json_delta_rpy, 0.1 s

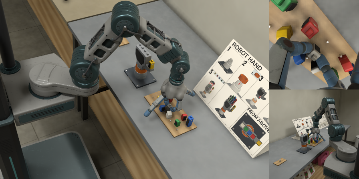R 523 -257 888, 0 0 -100, 10 -99 0, 17, tips 0 -18 157, 124 0 138, 0 18 157, -124 0 138. Base. Camera -135 -1031 2044, 35 58 -73, 90 -43 9

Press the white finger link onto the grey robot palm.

{"arm": {"position": {"x": 0.1, "y": 0.0, "z": 0.9}, "grip": 0.09, "thumb": {"thumb_x": 0.0, "thumb_y": 2.6, "thumb_z": -1.6}, "middle": {"middle_x": 0.0, "middle_y": -3.8, "middle_z": -1.5}}}
